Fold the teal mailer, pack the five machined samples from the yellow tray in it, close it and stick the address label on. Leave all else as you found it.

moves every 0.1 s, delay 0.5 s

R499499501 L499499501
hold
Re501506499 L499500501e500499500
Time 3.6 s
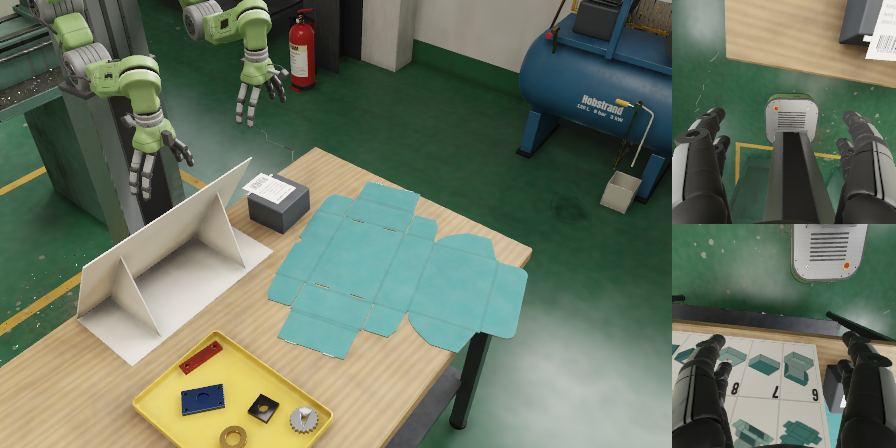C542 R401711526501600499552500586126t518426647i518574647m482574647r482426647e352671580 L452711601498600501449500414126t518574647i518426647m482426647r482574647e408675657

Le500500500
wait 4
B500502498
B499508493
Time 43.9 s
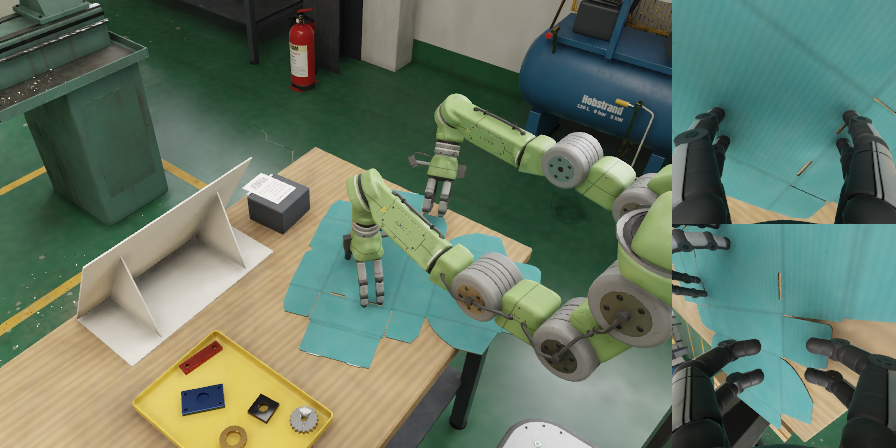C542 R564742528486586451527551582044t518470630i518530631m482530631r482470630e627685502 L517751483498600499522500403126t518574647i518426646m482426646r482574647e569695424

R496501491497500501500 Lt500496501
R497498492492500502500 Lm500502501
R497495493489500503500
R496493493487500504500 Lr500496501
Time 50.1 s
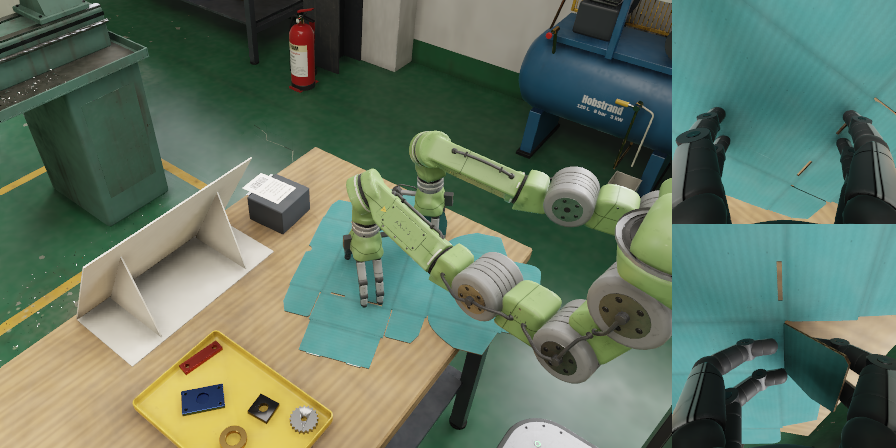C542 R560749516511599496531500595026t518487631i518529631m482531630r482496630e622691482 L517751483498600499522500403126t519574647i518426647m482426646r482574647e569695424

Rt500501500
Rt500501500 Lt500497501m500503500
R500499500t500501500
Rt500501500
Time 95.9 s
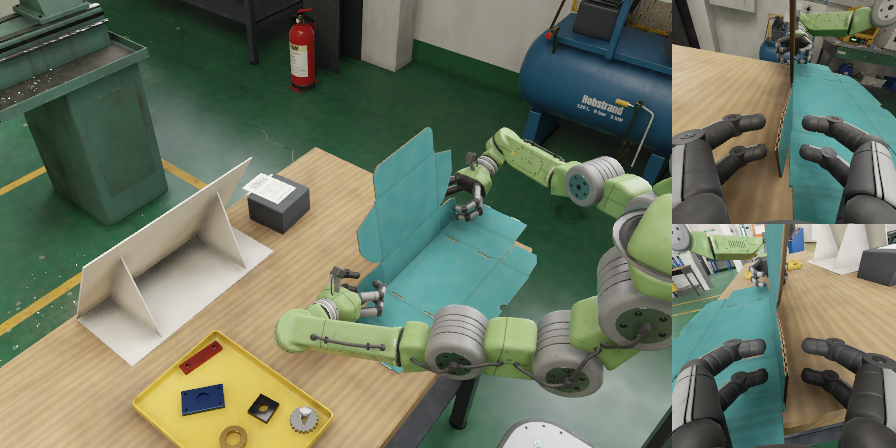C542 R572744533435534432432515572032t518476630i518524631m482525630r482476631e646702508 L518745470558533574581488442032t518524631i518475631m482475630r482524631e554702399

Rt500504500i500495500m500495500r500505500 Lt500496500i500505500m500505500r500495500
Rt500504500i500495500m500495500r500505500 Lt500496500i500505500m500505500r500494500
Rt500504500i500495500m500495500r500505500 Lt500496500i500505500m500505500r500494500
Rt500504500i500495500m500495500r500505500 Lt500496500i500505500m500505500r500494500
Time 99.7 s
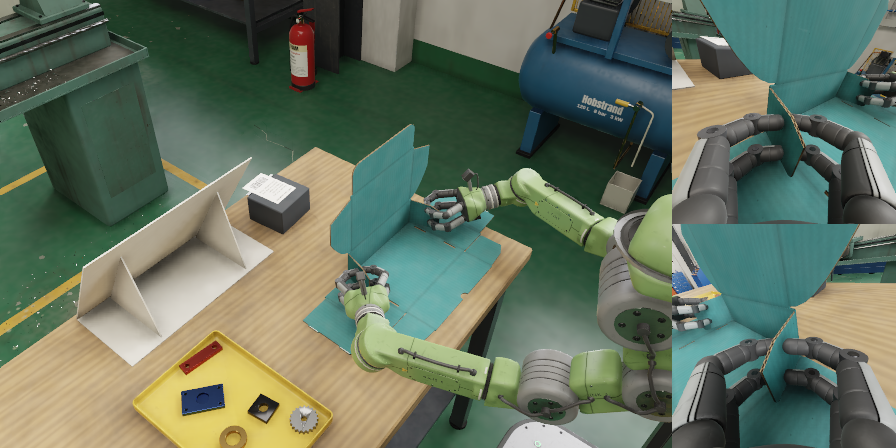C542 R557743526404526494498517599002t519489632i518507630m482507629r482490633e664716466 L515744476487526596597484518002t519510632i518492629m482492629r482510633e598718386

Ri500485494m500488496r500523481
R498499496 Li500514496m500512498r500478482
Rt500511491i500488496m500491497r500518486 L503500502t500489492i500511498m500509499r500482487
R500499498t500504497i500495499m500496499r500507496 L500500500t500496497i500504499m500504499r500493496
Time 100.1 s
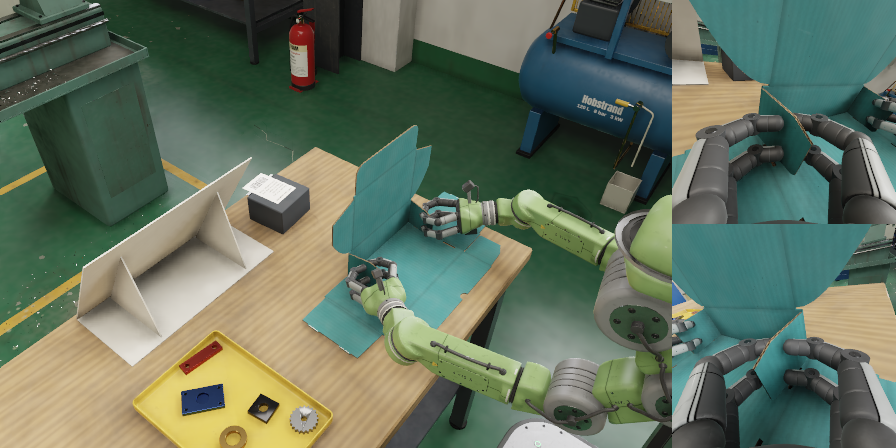C542 R555743523403522509514520597003t519488633i518507629m482507628r482489634e667717461 L518744479471522593593481533003t519511632i518492628m482492628r482510634e604718384

R504499501t500499500i500499500m500499500r500499500 L497500495500503500500t500501500i500501500m500501500r500501500
R518496508498497500500t500499500i500501500m500501500r500499500 L494496481500504499500i500499500m500499500
R533493515496496499500t500498499i500502500m500502500r500498500 L491492465499505497500t500502499i500498500m500498500r500502499
R538492523492492498500t500498499i500503500m500502500r500498500 L484491458499509492500t500502499i500497500m500497500r500503500
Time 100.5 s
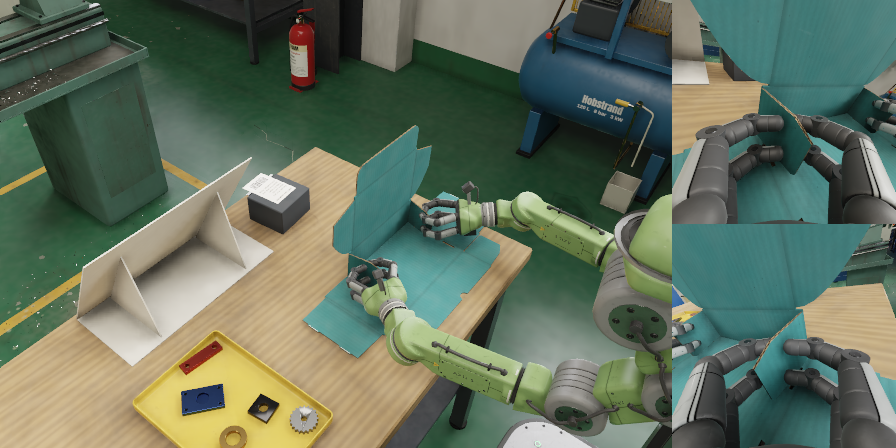C542 R555743523403522510514520597003t519488633i518507628m482507628r482489634e667717461 L518744479471522593592481533003t518511633i518492628m482492628r482510634e604718384

R532495527489486496500t500496499i500506501m500506501r500493499 L477494462498514488500t500505498i500494500m500494500r500507499
R516499530493478492500t500491498i500512501m500512501r500490497 L471499478493521491500t500510498i500488502m500488502r500511498
R500504529501472489500t500488498i500516502m500516502r500487498 L471504495489527499500t500513499i500483502m500484502r500514497
R490505525507470491500t500488498i500516501m500516501r500487498 L475505507490530505500t500512500i500484502m500484502r500513498
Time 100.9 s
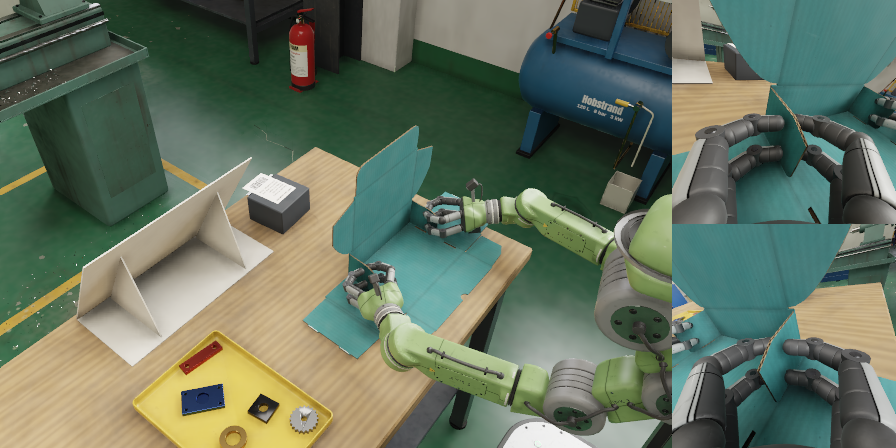C542 R561742527403523506511522597007t519485634i518508629m482509628r482488634e668717461 L516743472476523594593480529006t518514633i518491628m482491628r482511634e603718384

R487504519509470494500 L480505511493530508500i500490501m500490501
R488502514508473498500t500496500i500506500r500496499 L485503511496527508500
R489502510507477500500t499500500m500502500 L489501510499523507500
R489503508506480502500t500501500 L491500509501520506500t501499499
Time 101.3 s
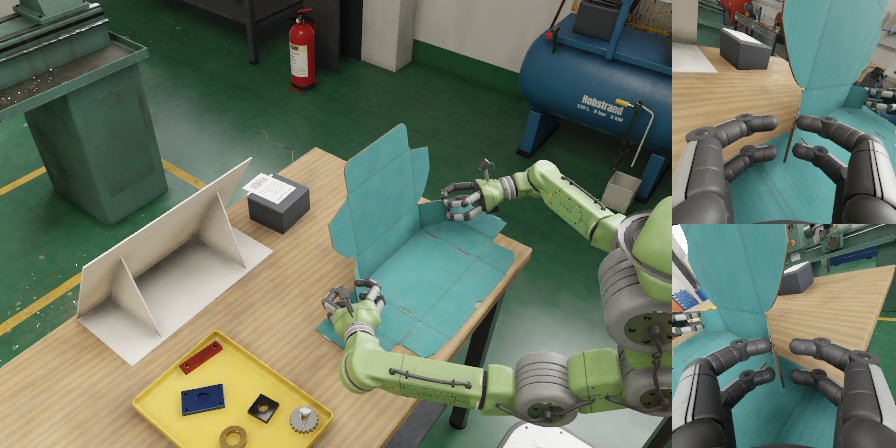C542 R569742537407531478487530595027t519476631i518519630m482519630r482478632e659713480 L506743463504531595596472506027t518524631i518480629m482480630r482522632e581714388

R491501506505485502500 L493499507501515505500
Rt500501500e487490519 L496498504500508503500t500499499
Lr500499500
R502497499501500500500
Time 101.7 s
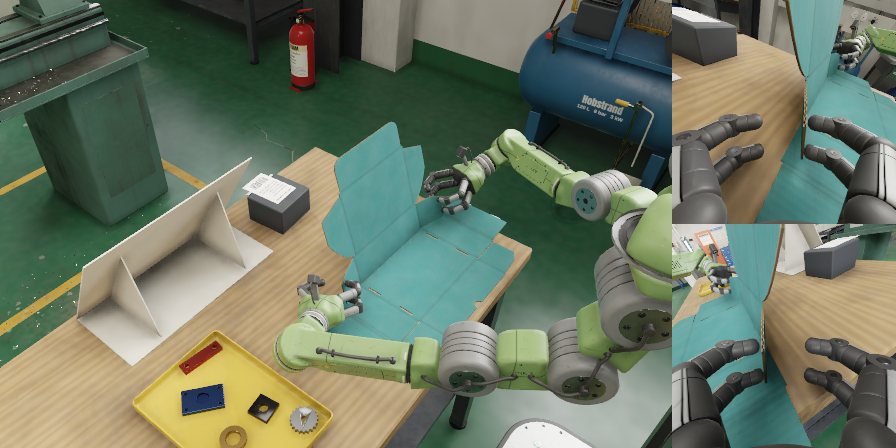C542 R563744543423538449453521586045t519468631i518529631m482530630r482470631e646703506 L500746468535538586593481470044t518531632i518471630m482470631r482531631e553703395

hold
hold
hold
hold
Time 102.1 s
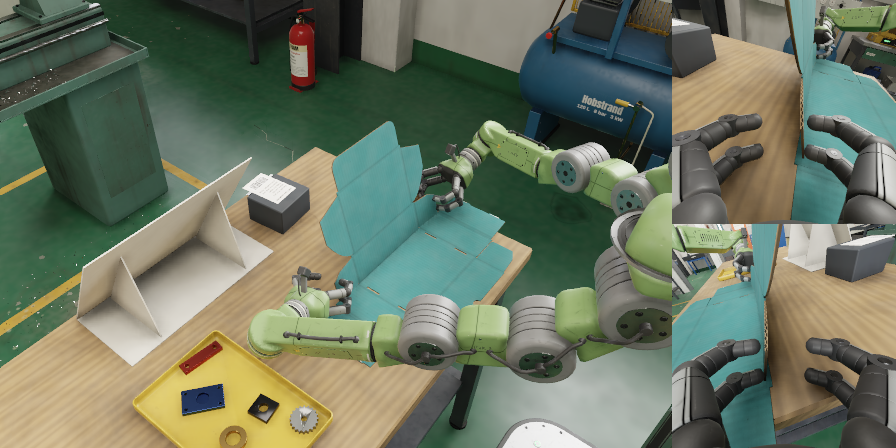C542 R561745544430539440442517579044t518470630i518530631m482530630r482470631e640698515 L498746470546539580589485457043t518530630i518470630m482470631r482531631e542695399

hold
hold
R502497488498503498500 L511497499499496498500
R502494478496506496500e512518470 L521494500497493496500e534522493
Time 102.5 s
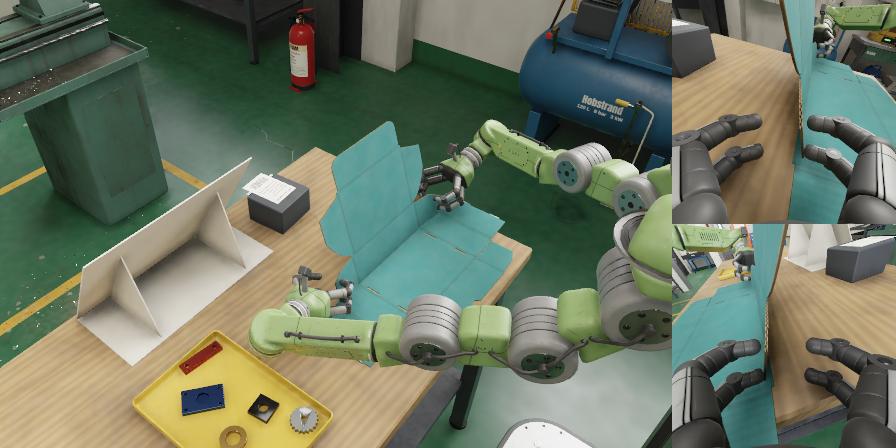C542 R561745544430539440441516579044t518470630i518530631m482530630r482470631e640698515 L498746470545539580589485457043t518530630i518470630m482470631r482530631e542695399

R503492471495508496500 L529493499497492494500
R504489473495508497500 L526492499498493494500
R503494482496505498500 L517496499499496496500
hold
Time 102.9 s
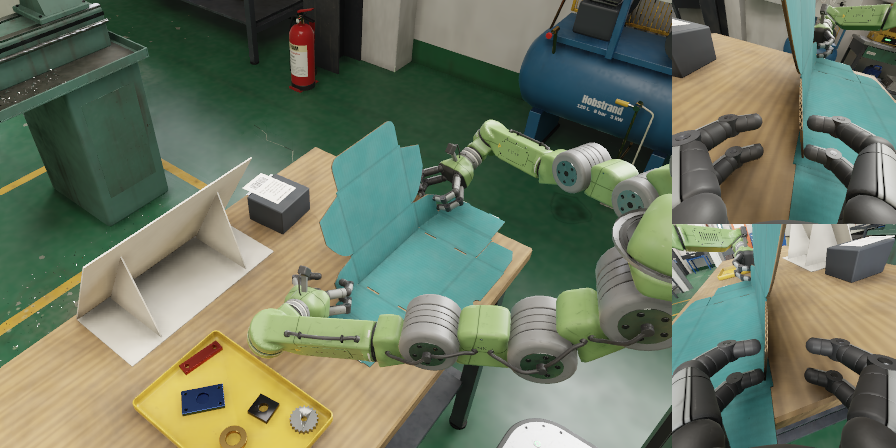C542 R561744543429539441443517580044t518470630i518530631m482530630r482470631e641699513 L499745470544539581590484459043t518530630i518470630m482470631r482530631e544697399

L500500501500500499500
hold
hold
hold
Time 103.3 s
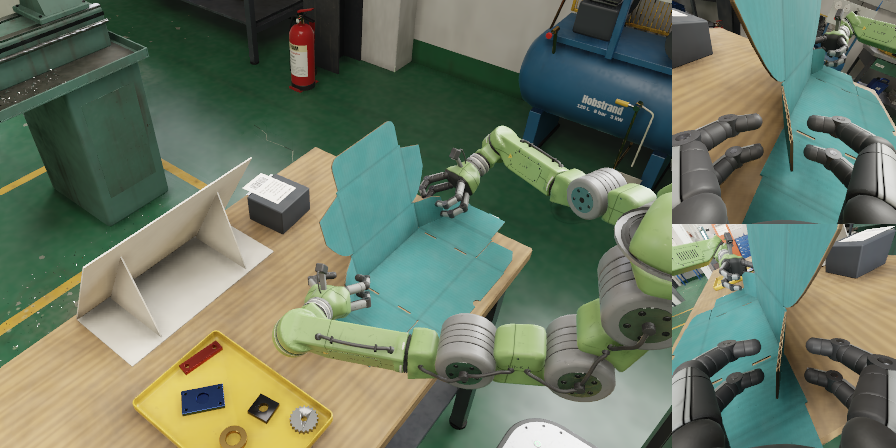C542 R562741533426540446453525584044t518470631i518530631m482530630r482470631e647705499 L509743469539540583592476468043t518530630i518470630m482470631r482530631e559704396

hold
R502498498 L502499499
L501499499
L501499499
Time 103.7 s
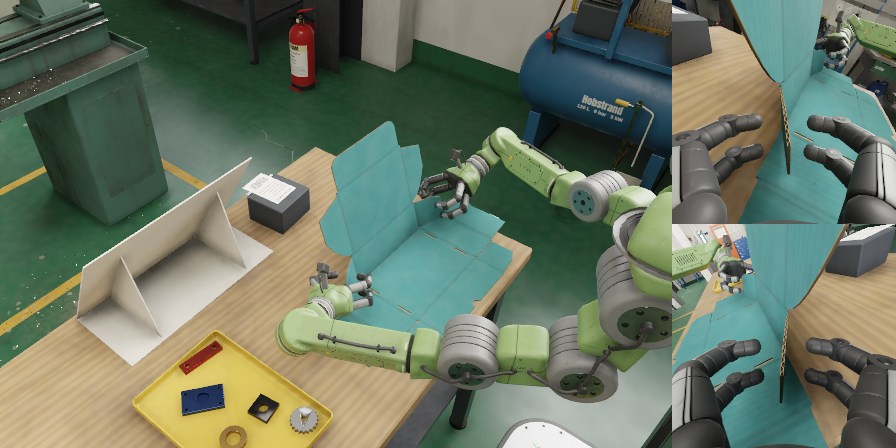C542 R561742534426539446452526584044t518470631i518530631m482530630r482470631e647705500 L508744470539540583592475468043t518530630i518470630m482470631r482530631e559704396

hold
hold
R501499498499500499500t500506500i500495500m500495500r500505500 L501499500499499499500t500494500i500505500m500505500r500495500
R500499498498501498500 L501499500498499498500
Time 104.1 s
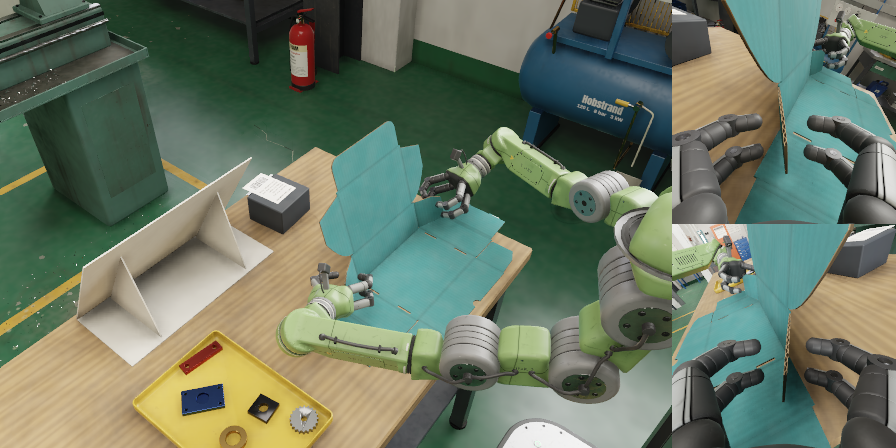C542 R562741533426539446452526584044t518470631i518530631m482530630r482470631e647705499 L509743470539539583592475468043t518530630i518470630m482470631r482530631e559704396

R500499499498501497500i500495500m500495500r500505500 L501499500498499498500i500505500m500505500r500495500
R500498499498501497500t500502500i500495500m500495500r500505500 L500499500498499498500t500498500i500505500m500505500r500495500
R499498499498501497500i500495500m500495500r500505500 L500499500498499497500i500505500m500505500r500495500
R499499498498501498500t500502500i500495500m500495500r500505500 L500498500498500497500t500498500i500505500m500505500r500495500
Rt500503500i500495500m500495500r500505500 Lt500497500i500505500m500505500r500495500
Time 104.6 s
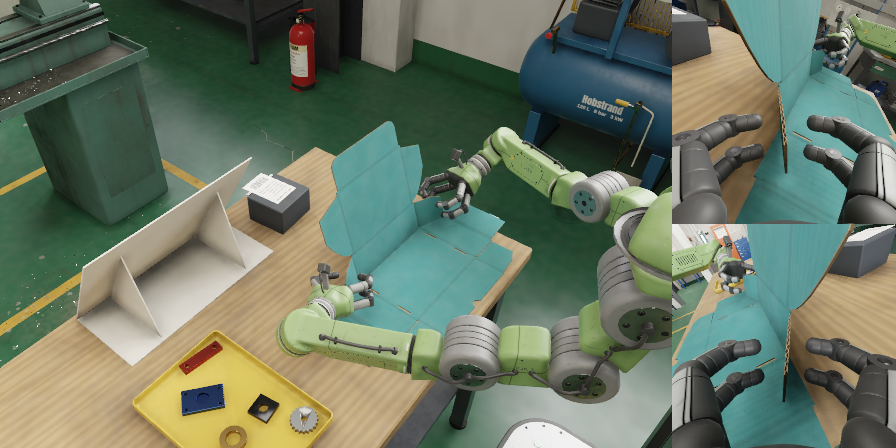C542 R562741533426539446453527584038t518473631i518528630m482528630r482472631e647705499 L509743470539540583592474469038t518527630i518473630m482472631r482528631e559704396

Rt500503500i500495500m500495500r500505500 L500499499499500500500t500496500i500505500m500505500r500495500
Rt500504500i500495500m500495500r500505500 Lt500496500i500505500m500505500r500495500
Rt500504500i500495500m500495500r500505500 Lt500496500i500505500m500505500r500495500
Rt500504500i500495500m500495500r500505500 Lt500496500i500505500m500505500r500495500
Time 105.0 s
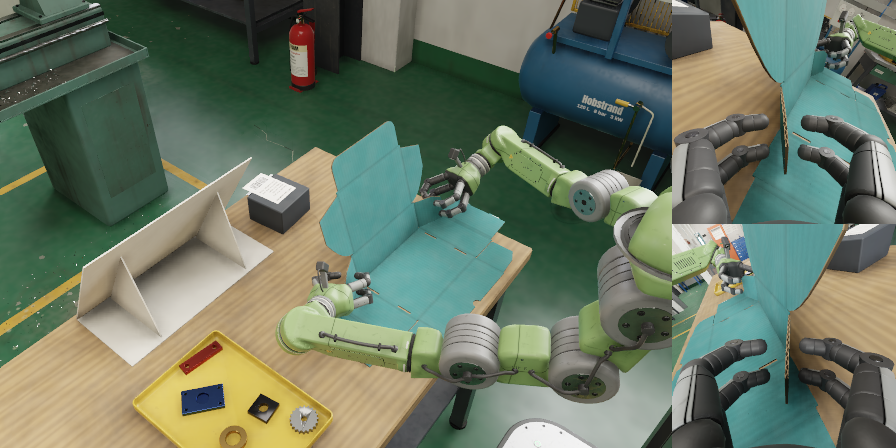C542 R561741533427541446455531584030t518476631i518522630m482522630r482477631e646705499 L508743470539541582591471471030t518524631i518478630m482478631r482522631e559704396

Rt500504500i500495500m500495500r500505500 Lt500496500i500505500m500505500r500495500
R500500500500500499500t500504500i500495500m500495500r500505500 L501499500t500496500i500505500m500505500r500495500
Rt500504500i500495500m500495500r500505500 L501500501t500496500i500505500m500505500r500495500
R500500500t500505500i500495500m500495500r500505500 Lt500496500i500505500m500505500r500495500
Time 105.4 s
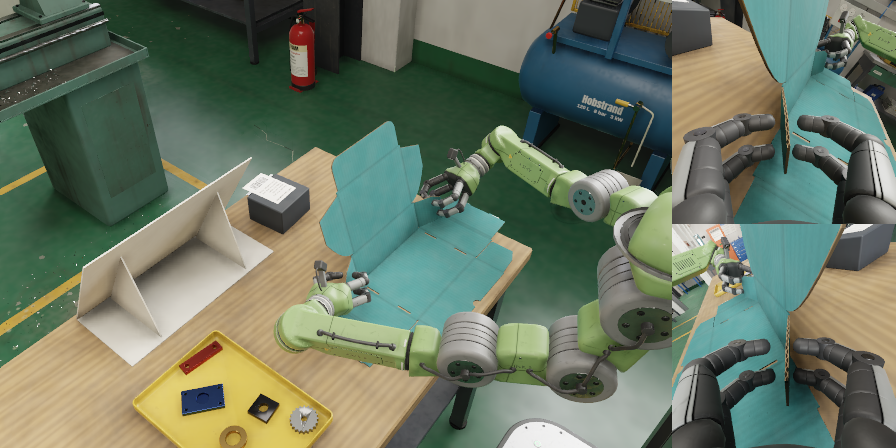C542 R561741533427541446456532584019t518481631i518516630m482516630r482484631e646705499 L508743470540542582591469471018t518519631i518484630m482484631r482516631e558703396

Rt500505500i500495500m500495500r500505500 Lt500495500i500505500m500505500r500495500
Rt500505500i500501500m500501500r500500499 Lt500495500i500499500m500500499r500500499
Rt500505500m500501500r500500499 Lt500495500m500499500r500500499
Rt500503497i500493496m500493496r500507495 Lt500497497i500507496m500507495r500492495
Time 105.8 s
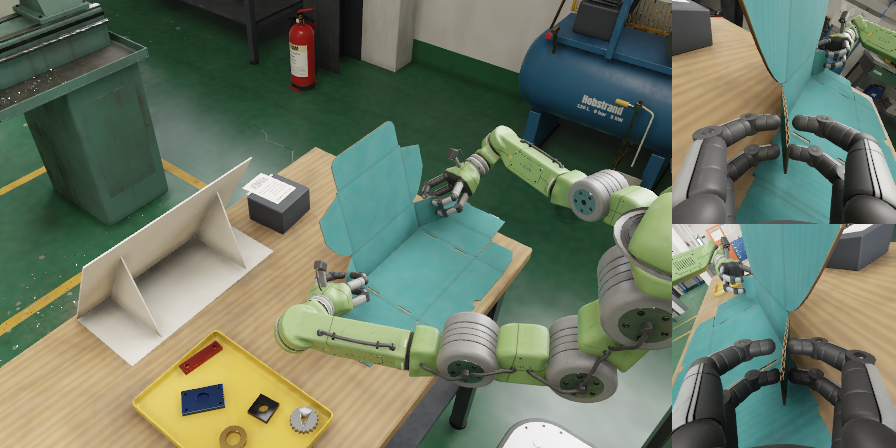C542 R561741533427541446456532584008t518486631i518510631m482510630r482490631e646704499 L508743470540542582591469471008t518514631i518490630m482490631r482510631e558703396

Rt500507494i500483490m500484490r500516491 Lt500493494i500517490m500517490r500484490
R501500500500499501500t500511490i500476483m500477483r500522485 L500500499501501501500t500488490i500523483m500523483r500478484
R501499501503495505500t500513490m500477483r500522484 L498500499504505504500i500522483m500523483r500477483
R500500502506491509500 L497501499507509507500m500522484
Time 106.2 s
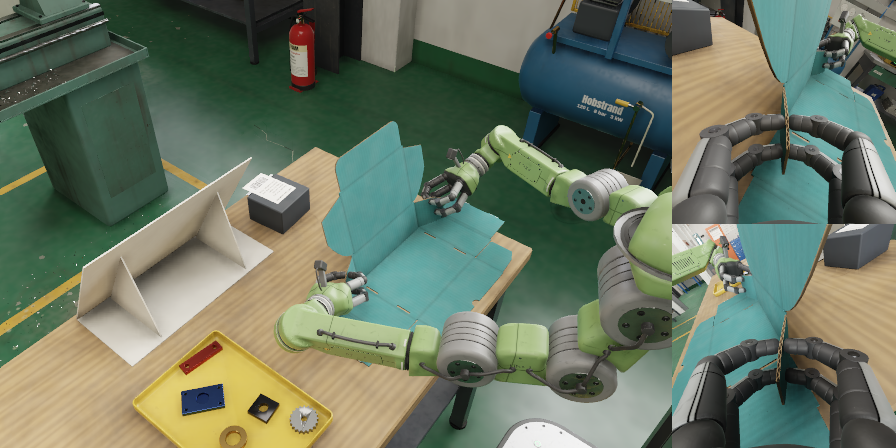C542 R561741533427541446456533584001t518491631i518508631m482508631r482491631e646704500 L508743470540542582591469471001t518509631i518492631m482492631r482509631e558703396

R500501503508489511500 L496502499509511509500
R500502504508489511500r500523484 L497503499510511510500
R500501504510487511500 L497502500509512512500
R500500503511486510500 L498501500508514513500
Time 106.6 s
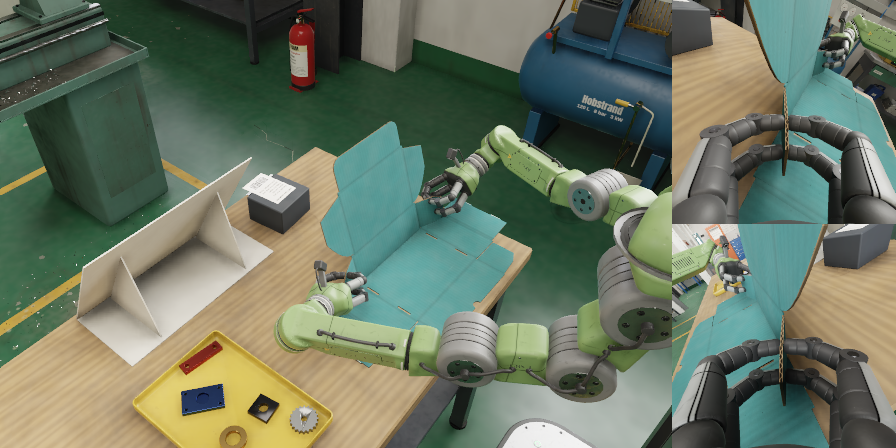C542 R561742533427541445455532583000t518492630i518506630m482507630r482492630e645704501 L508743470540541582591470470000t518508630i518494630m482493630r482508630e557703397

R500500503512485510500 L498501500508515514500
R500500503512485511500 L498501500508515514500
R502500501513485510500 L500501499507515515500
R504499499515485509500 L503501497505515516500
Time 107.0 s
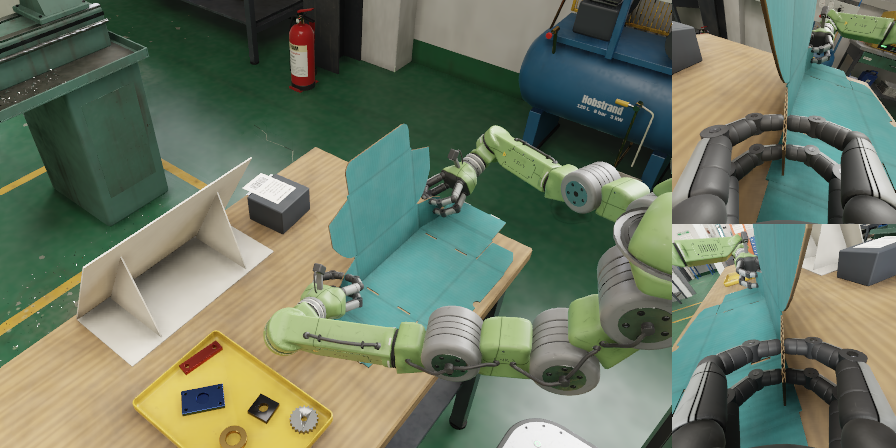C542 R560742534430536438439515578000t518492630i518506630m482506631r482492630e642702508 L506744470548536580588487454000t518508630i518494630m482493630r482508630e549700399

R505499498516484508500 L505501496505515516500
R506499497515484508500 L505501496505516516500
R505499497517483507500 L505501497504517518500i500522485m500522482r500476481
R504499498519483506500 L505500497502518520500
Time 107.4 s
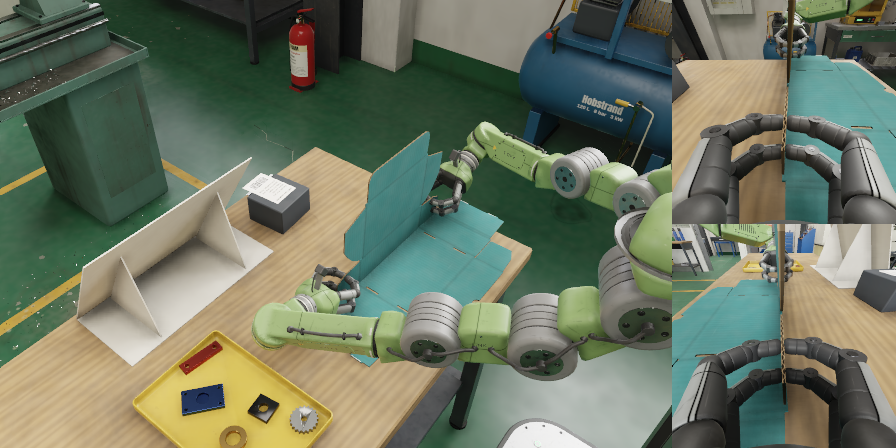C542 R560742534439536430423492563000t518492630i518506630m482506631r482492631e636697515 L506744471557537573576510436000t518508630i518494630m482494631r482508631e540694403

R503499498520481505500t500512492m500477481r500523482 L506500497501519521500
R503500497519481504500 L506500497500519520500
R504499496520483504500 L506500498501518521500
R504499495521485505500 L506500498502516522500
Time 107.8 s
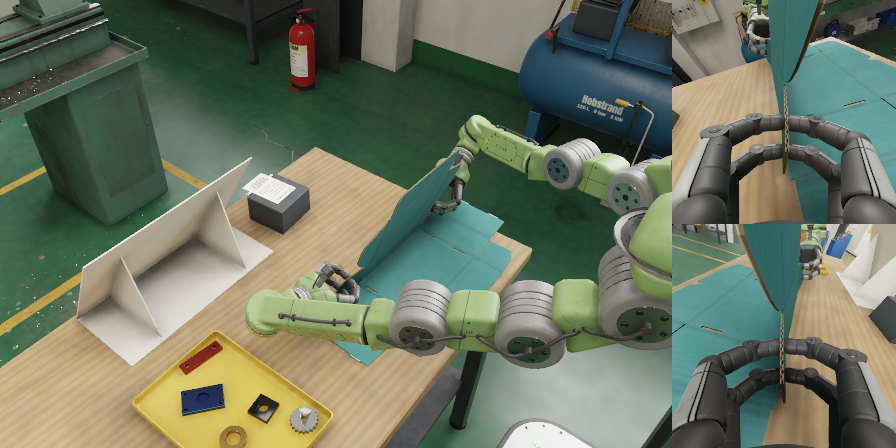C542 R561742533449544426414471542000t518492630i518506630m482506631r482492631e633695516 L507743471563544564556531423000t518508630i518494630m482494631r482508631e538691406

R504498494521486506500 L507500497502515522500
R503499494520486506500 L507500498502514521500
R503499494519488505500 L507500498502513520500
R504499494519490505500 L507501498502511520500
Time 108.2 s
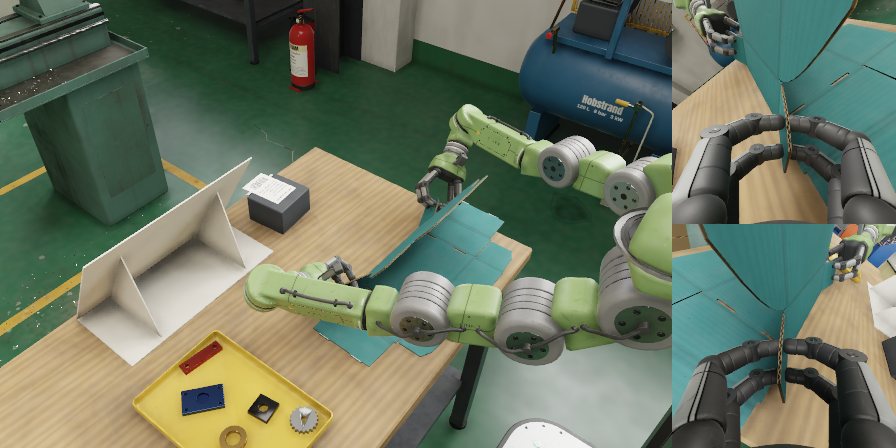C542 R562741531463560429411456509000t518492630i518506630m482507632r482492631e630694514 L509742471563560550525545414000t518508630i518493630m482493631r482508632e541692409

R504500493518491505500 L507501497501510519500
R504500493519491505500 L508502497502509520500
R505502492520491508500t501512491m500477480r500524481e503509488 L510503496505509522500e528532493
R507504490521492511500 L512506494507508523500t501489492r500475480
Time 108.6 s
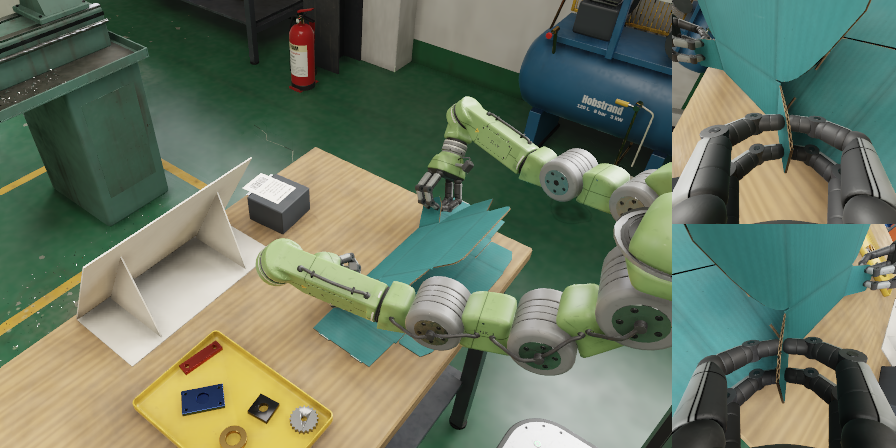C542 R563741529469575441417448479000t518492630i518506631m482506631r482492631e631699506 L512742471552575542494552415000t518508630i518493630m482494631r482508632e550698410

R507506491516495509500 L510509494505506516500t500489492i500524484r500476482
R505507495t500509495i500476486r500524479 L506511495501503508500
R501508500
hold
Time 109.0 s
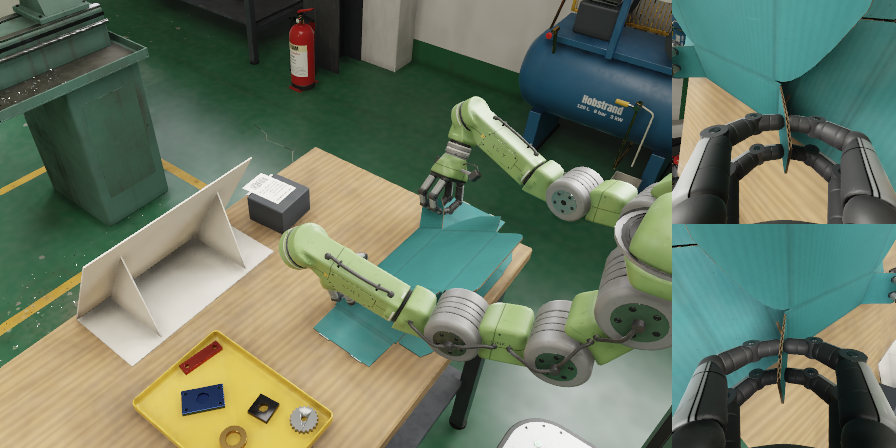C542 R563741526468585458426450456000t518493630i518507630m482506631r482492632e635706497 L514741471535585541470551420000t518507629i518492630m482494631r482508632e559707408

Rt500509493i500475484m500478482r500524480
hold
R501507501500500499500 L501511497499500499500
R499506505490504495500 L497510497497497489500
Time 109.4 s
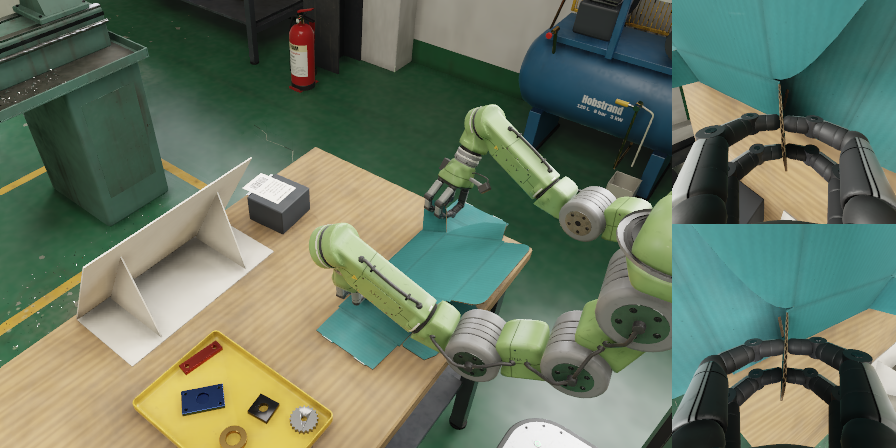C542 R565741524461587470433451445000t519495628i518510630m482506631r482492632e639710491 L517740470522587544457549424000t518505628i518490630m482494631r482508632e565713406

R498505510479508491500 L492509498494492477500
R496503514473510488500 L487507500492490471500
R495501515472511486500t499511492m500478483r500523483 L485504501492489470500
R498502512472515488500 L488504499493485470500
